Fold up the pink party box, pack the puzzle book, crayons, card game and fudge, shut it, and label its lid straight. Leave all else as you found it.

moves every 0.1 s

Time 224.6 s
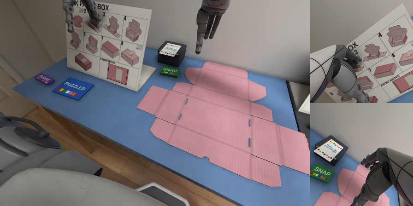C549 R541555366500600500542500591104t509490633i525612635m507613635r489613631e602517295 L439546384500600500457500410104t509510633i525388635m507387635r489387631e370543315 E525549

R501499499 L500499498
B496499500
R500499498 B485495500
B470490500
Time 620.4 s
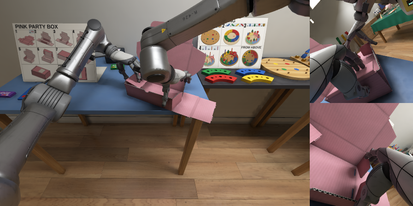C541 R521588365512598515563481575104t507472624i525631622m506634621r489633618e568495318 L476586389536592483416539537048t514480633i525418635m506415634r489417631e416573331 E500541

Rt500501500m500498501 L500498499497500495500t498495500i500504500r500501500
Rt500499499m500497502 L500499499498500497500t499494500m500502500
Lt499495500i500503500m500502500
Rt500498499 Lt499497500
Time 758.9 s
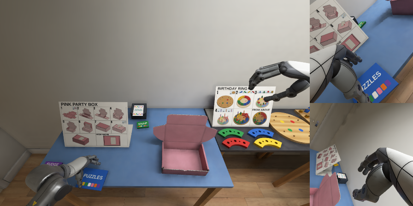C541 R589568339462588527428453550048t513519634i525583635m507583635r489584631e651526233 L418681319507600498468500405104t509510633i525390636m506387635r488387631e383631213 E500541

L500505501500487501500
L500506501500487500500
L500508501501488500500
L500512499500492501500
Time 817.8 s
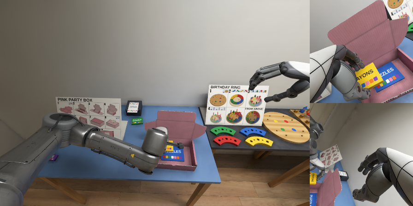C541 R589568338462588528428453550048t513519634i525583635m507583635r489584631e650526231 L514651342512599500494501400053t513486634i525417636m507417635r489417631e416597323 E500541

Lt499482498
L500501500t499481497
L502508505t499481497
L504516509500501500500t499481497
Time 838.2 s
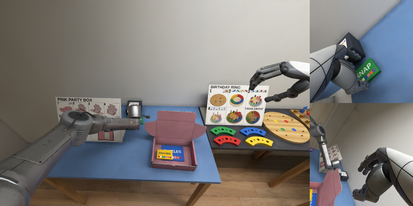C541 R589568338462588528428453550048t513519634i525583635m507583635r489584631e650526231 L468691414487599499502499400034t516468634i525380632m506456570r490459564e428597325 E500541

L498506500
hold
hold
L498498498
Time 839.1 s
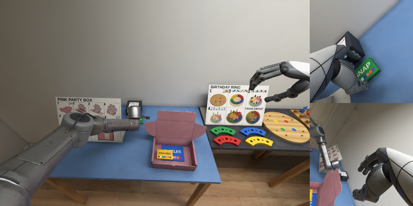C541 R589568338462588528428453550048t513519634i525583635m507583635r489584631e650526231 L468692414487599500502500400034t516468634i525380632m506456570r490459564e430599324 E500541

L499504498
L499504498
L498504498
L498504498
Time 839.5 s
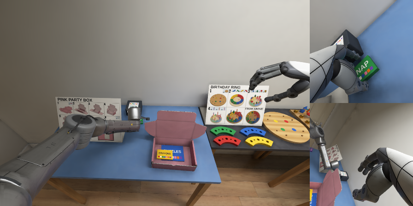C541 R589568338462588528428453550048t513519634i525583635m507583635r489584631e650526231 L468695414487599499502500400034t516468634i525380632m506456570r490459564e431600324 E500541

L498503498
L498502498
L498501498
L499499498t500498499
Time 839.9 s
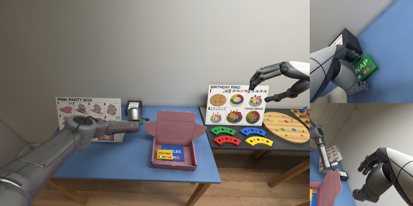C541 R589568338462588528428453550048t513519634i525583635m507583635r489584631e650526231 L467696414487599499502500400033t516468634i525380632m506456570r490459564e431601323 E500541

hold
hold
hold
L499498499t500499500
hold
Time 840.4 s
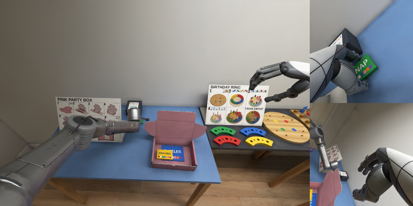C541 R589568338462588528428453550048t513519634i525583635m507583635r489584631e650526231 L467696414487599500502500400031t516466633i525380632m506456570r490459564e431601323 E500541

Lt498510501i499508503
Lt501493500i501504502
Lt503484497i502510503
Lt503484497
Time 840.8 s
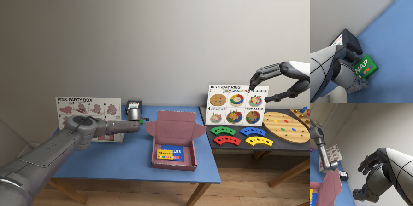C541 R589568338462588528428453550048t513519634i525583635m507583635r489584631e650526231 L467696414487599500502500400023t517461633i526388635m506456570r490459564e431601323 E500541

Lt503482495i501504501
Li501501500
hold
Lt503485495i500504501
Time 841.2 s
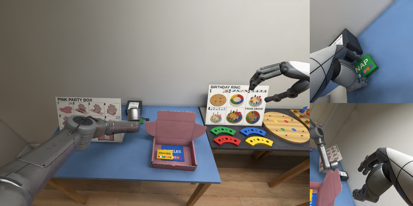C541 R589568338462588528428453550048t513519634i525583635m507583635r489584631e650526231 L467696414487599500502500400021t517458633i528385634m506456570r490459564e431601323 E500541

Lt502487496
Li499506502
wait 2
L499499497
L499498496
L498497494
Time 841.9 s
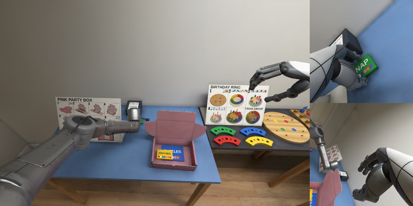C541 R589568338462588528428453550048t513519634i525583635m507583635r489584631e650526231 L467696414487599500502500400021t517458634i528385634m506456570r490459564e430601323 E500541

L498497492
L497497490
L497496490
L497497490
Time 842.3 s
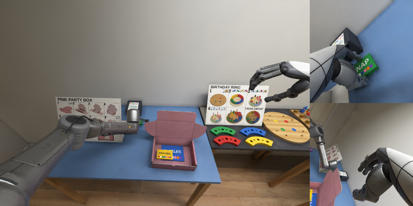C541 R589568338462588528428453550048t513519634i525583635m507583635r489584631e650526231 L467694410487599500502500400019t518456633i528386634m506456570r490459564e425600323 E500541

L496498492
L497499493
L498499495
L498499497
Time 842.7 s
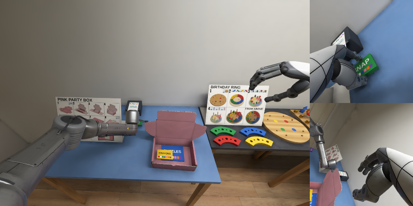C541 R589568338462588528428453550048t513519634i525583635m507583635r489584631e650526231 L466694408487599500502500400018t518455633i528386634m506456570r490459564e422600322 E500541

hold
hold
L499500496500500498500
L500500495500500496500
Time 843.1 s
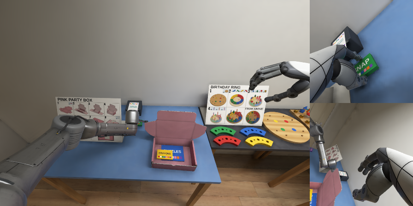C541 R589568338462588528428453550048t513519634i525583635m507583635r489584631e650526231 L466694407488599500502500400018t518455633i528386634m506456570r490459564e421600322 E500541

L500501494500500495500
L500501493500500495500
L500502493500500495500
L500503494500500494500
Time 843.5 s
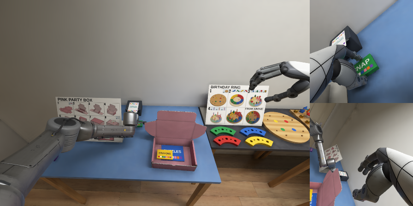C541 R589568338462588528428453550048t513519634i525583635m507583635r489584631e650526231 L466695405495600501502501400018t518454633i528385634m506456570r490459564e417601321 E500541

L500503494499500495500
L500503494499500497500
L500503495t502490496i500508503
Lt502489496
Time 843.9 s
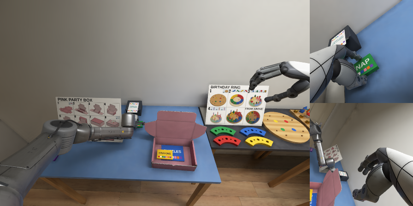C541 R589568338462588528428453550048t513519634i525583635m507583635r489584631e650526231 L467695404500600501502501400017t518453632i528384633m506456570r490459564e415602319 E500541

Lt502488496
Li499510503
Li499511504
hold
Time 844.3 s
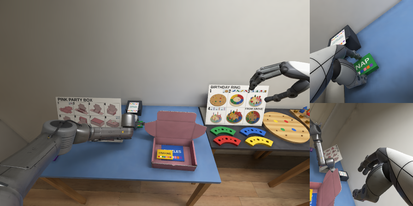C541 R589568338462588528428453550048t513519634i525583635m507583635r489584631e650526232 L467695404500600501502501400016t518452632i528382633m506456570r490459564e415602319 E500541

Lt501492497i499509503
L500500499t501497499i500503501
L500499500t500501500i501500500
Li500501500
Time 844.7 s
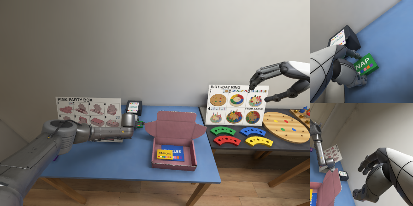C541 R589568338462588528428453550048t513519634i525583635m507583635r489584631e650526231 L467695404500600500502500400018t518453633i528381632m506456570r490459564e415602319 E500541

L499498501t500501500
L499497501
L499496501500500499500t500502500e503495504
L499492501500500498500t498511500i496502501m500499503r500499502
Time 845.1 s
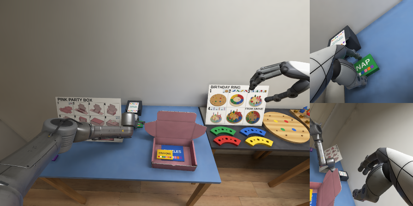C541 R589568338462588528428453550048t513519634i525583635m507583635r489584631e650526231 L467694405501600500502500400020t518455633i527382632m506456570r490459564e415601320 E500541

L499488501500501496500t496522501i492504502m501499506r500499505
L499488499500502495500t496526501i492504502m501498508r500499505
L499489499500502494500t496526500i494503501r500498505
L500492499500501495500t496524500m500498504
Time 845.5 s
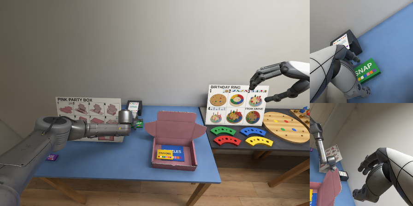C541 R589568338462588528428453550048t513519634i525583635m507583635r489584631e650526231 L468690405508600500500500400049t513486634i518387634m507454578r490457570e411598320 E500541

L500496499500500496500t496523500i498501500
L501498499t497517500m500499502r500500501
L500499499t498513498
hold
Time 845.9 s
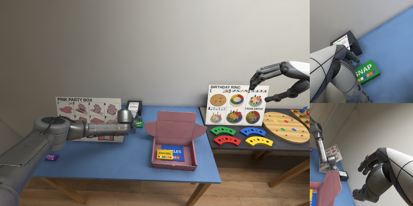C541 R589568338462588528428453550048t513519634i525583635m507583635r489584631e650526231 L468689405511599500500500400072t509508633i517388634m507453580r490457571e410598320 E500541

hold
Lt500501500
hold
hold
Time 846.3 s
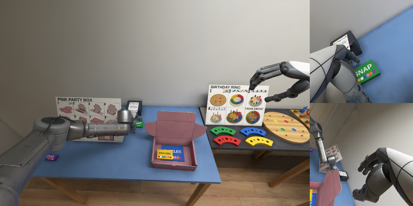C541 R589568338462588528428453550048t513519634i525583635m507583635r489584631e650526231 L468689405511599500500500400074t509510633i517388634m507453580r490457571e410598320 E500541

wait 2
Li502500500m499500508r500500503
Li504500500m498494528r499501520
Li507500501m498468548r498478550
Lm496444543r498442555
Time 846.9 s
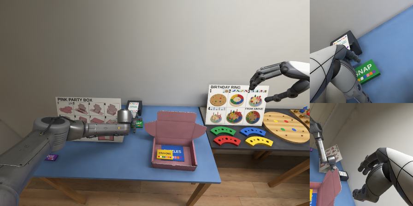C541 R589568338462588528428453550048t513519634i525583635m507583635r489584631e650526231 L468689405511599500500500400077t509510633i521388634m504445612r489457597e410598320 E500541

Lm500451524r499437536
Li501500500m503466505r501459509
Lm503484500r501482498
Lr501490498
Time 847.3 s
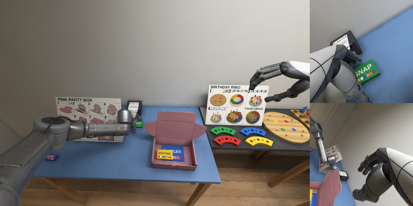C541 R589568338462588528428453550048t513519634i525583635m507583635r489584631e650526231 L468689405511599500500500400104t509510633i524388635m505390635r488394632e410598320 E500541

hold
L500500500
L501503502500500499500
L502505503500500498500
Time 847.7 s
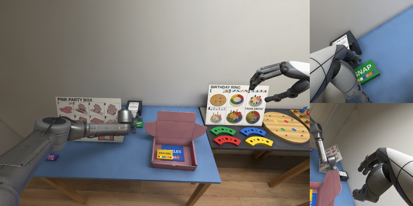C541 R589568338462588528428453550048t513519634i525583635m507583635r489584631e650526231 L469690406511599500500500400104t509510633i524387635m506388635r489387631e411598320 E500541

L501506504
L500506504
L500506502
L499505500
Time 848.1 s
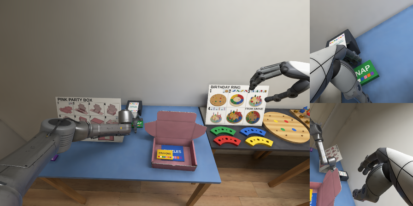C541 R589568338462588528428453550048t513519634i525583635m507583635r489584631e650526231 L469693408512599499500499400104t509510633i524387635m506388635r489387631e414601320 E500541

hold
hold
hold
L499500499
hold
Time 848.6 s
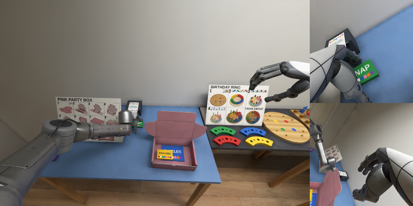C541 R589568338462588528428453550048t513519634i525583635m507583635r489584631e650526231 L469694408512599500500500400104t509510633i524387635m506388635r489387631e415601319 E500541

L500500498
L499500498
L498501498
L498501499
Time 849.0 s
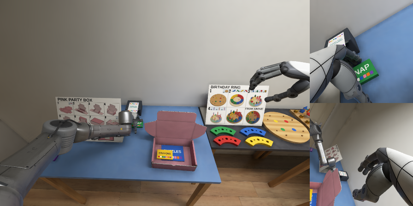C541 R589568338462588528428453550048t513519634i525583635m507583635r489584631e650526231 L469694407512599500500500400104t509510633i524387635m506388635r489387631e415602319 E500541

L499501499
L499502499
L499502499
L499501498
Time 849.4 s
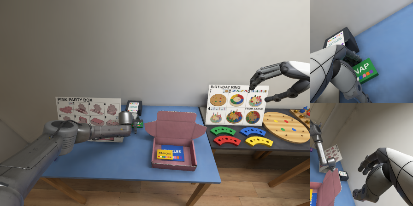C541 R589568338462588528428453550048t513519634i525583635m507583635r489584631e650526231 L469695408512599500500500400104t509510633i524387635m506388635r489387631e416603319 E500541

L499501498
hold
L499499499
hold
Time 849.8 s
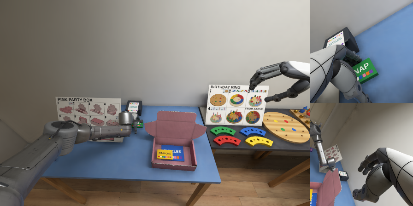C541 R589568338462588528428453550048t513519634i525583635m507583635r489584631e650526231 L469696408512599500500500400104t509510633i524387635m506387635r489387631e416603319 E500541

hold
hold
Lm500500501
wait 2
L499499498500500500500
hold
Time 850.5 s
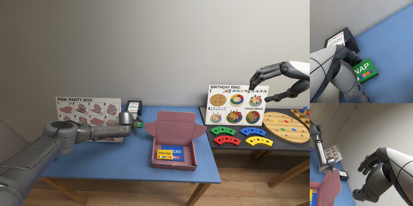C541 R589568338462588528428453550048t513519634i525583635m507583635r489584631e650526231 L469695407512599500500500400104t509510633i524387635m506387636r489387631e415603319 E500541

L499499499
hold
Lm500500499
hold
Lt501496501i500505501m500502500r500503500
Lt501493501i500507501m500505500r500505500
Li500506500m500505500r500505500
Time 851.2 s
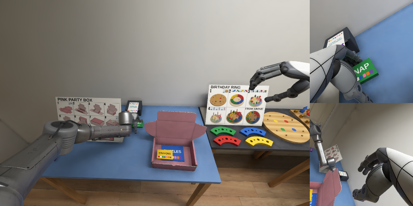C541 R589568338462588528428453550048t513519634i525583635m507583635r489584631e650526231 L469695408512599500500500400096t510504634i524394636m506391635r489391631e415603319 E500541

Lt501496500i500504500m500505500r500505500
Lt501497500i500504500m500505500r500505500
Lt501497500i501505500m500505500r500505500
Lt501497500m500505500r500505500
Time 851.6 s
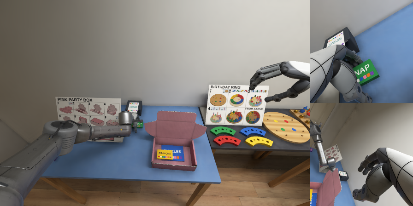C541 R589568338462588528428453550048t513519634i525583635m507583635r489584631e650526231 L469695408512599500500500400086t510500634i525399635m506397635r489397631e415603319 E500541

Lt501497500i500504500m500505500r500505500
Lt501497500i500505500m500505500r500505500
Lt501497500i500505500m500505500r500505500
Lt501497500i500505500m500505500r500505500
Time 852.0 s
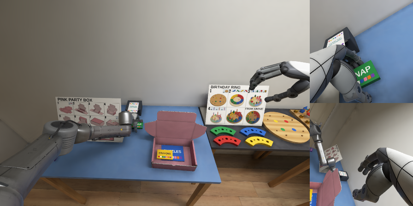C541 R589568338462588528428453550048t513519634i525583635m507583635r489584631e650526231 L469695408512599500500500400076t511496634i525405635m506403635r489404631e415603319 E500541

Lt501497500i500505500m500505500r500505500
Lt501497500i500505500m500505500r500505500
Lt501496500i500505500m500505500r500505500
Lt501496500i500505500m500505500r500505500
